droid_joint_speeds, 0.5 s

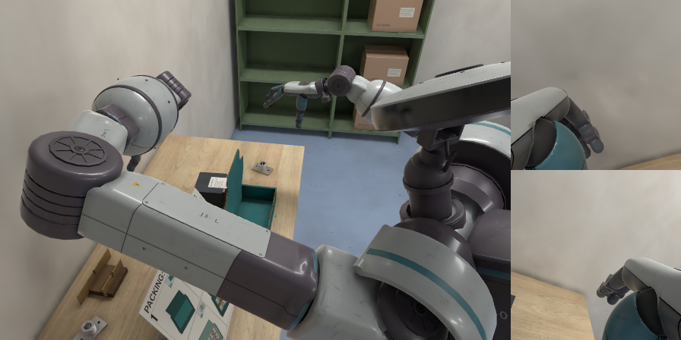R joints 31 62 4 107 65 -52 7, 720 -496 293, 37 15 -92, 91 13 39, 119, tips 21 -14 152, 30 130 154, 6 130 154. L joints 135 27 -113 96 68 -96 109, 804 137 395, 7 17 -98, -69 -70 -17, 25, tips 22 -36 153, 30 -80 154, 6 -83 154. Torso joints 502. Base. Camera 8 563 1018, 49 -62 -61, -79 -62 -1

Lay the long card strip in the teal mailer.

[-0.01, 0.00, 0.00, -0.01, 0.00, 0.01, -0.01, 0.00, 0.000, 0.000, 0.000, 0.000, 0.000, 0.000, 0.000, 0.000, 0.000, -0.21, 0.46, -0.12, 0.31, -0.46, 0.58, 0.08, 0.76, 0.000, 0.004, 0.000, 0.000, -0.004, 0.000, 0.000, 0.000, 0.000, 0.003, 0.000, 0.000, 0.000]
